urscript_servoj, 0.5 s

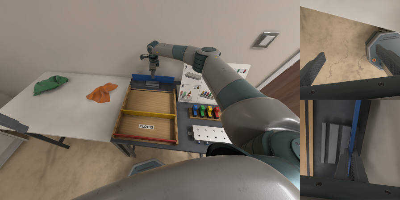R joints 83 25 -93 59 -98 78 -32, 791 -237 61, 10 -4 -99, 92 -38 11, 8. L joints -6 102 15 127 105 -89 40, 396 467 263, 0 0 -100, 0 -100 0, 128. Torso joints 737. Base. Head -16 52. Camera 128 -19 627, 59 -17 -79, -27 -96 0
servoj([1.4435, 0.4334, -1.6196, 1.0338, -1.7148, 1.3654, -0.5576]) # right
rq_move(240) # right
servoj([-0.1133, 1.7843, 0.2674, 2.2245, 1.8293, -1.5586, 0.6937]) # left
rq_move(0) # left
set_torso([0.737])
set_base([0.000, 0.000, 0.0000])
set_head([-0.2778, 0.9080])

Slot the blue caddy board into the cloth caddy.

servoj([1.4844, 0.4497, -1.6106, 1.0773, -1.6989, 1.4130, -0.5382]) # right
rq_move(241) # right
servoj([-0.1113, 1.7827, 0.2667, 2.2251, 1.8288, -1.5602, 0.6940]) # left
set_base([0.000, 0.000, -0.0001])
set_head([-0.2767, 0.9076])
